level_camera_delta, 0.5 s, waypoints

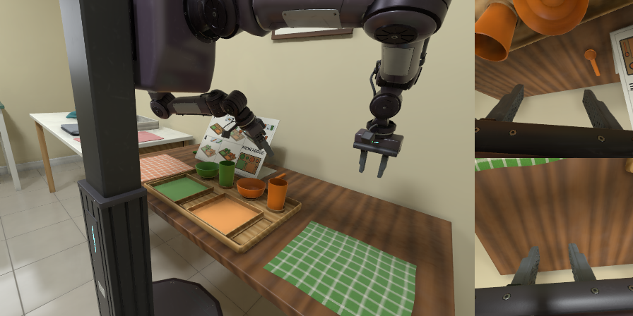R 422 226 646, 17 97 19, -74 -1 67, 40. L 118 228 811, 59 79 18, -30 0 96, 82. Base. Camera 415, 2 31 95, 100 -7 0

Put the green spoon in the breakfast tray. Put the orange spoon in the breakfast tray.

R489504519500499502500 L419494617496482510500 B500500500
